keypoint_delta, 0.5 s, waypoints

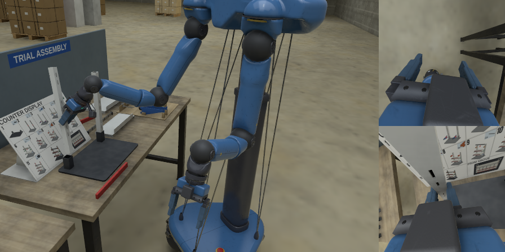R -521 568 1213, -62 78 1, 28 21 94, 25. L 17 677 754, -20 94 -28, -87 -4 49, 94. Base. Camera 1537, 2 42 91, 100 -4 0

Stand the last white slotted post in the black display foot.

R493520503505503521491493475 L501500500 B500500500
